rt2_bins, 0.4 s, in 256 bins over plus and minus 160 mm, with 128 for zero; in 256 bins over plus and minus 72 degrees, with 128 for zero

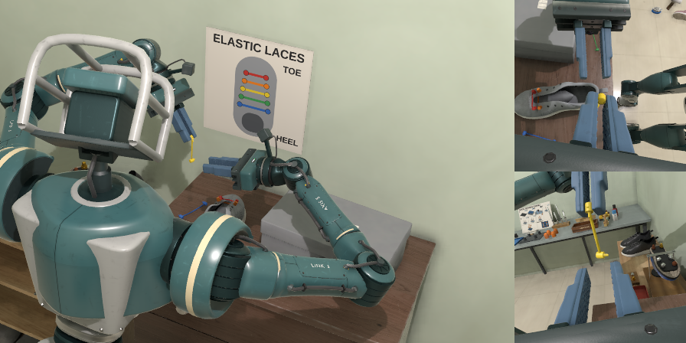R 425 -7 263, -9 98 -16, 100 9 0, 24. L 425 54 323, -11 -61 -79, -98 18 0, 8. Base. Camera -761 -619 1113, 78 32 -54, 42 -90 7

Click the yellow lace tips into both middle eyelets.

0 128 128 128 128 128 128 200 128 128 128 128 128 128 238 128 128 128
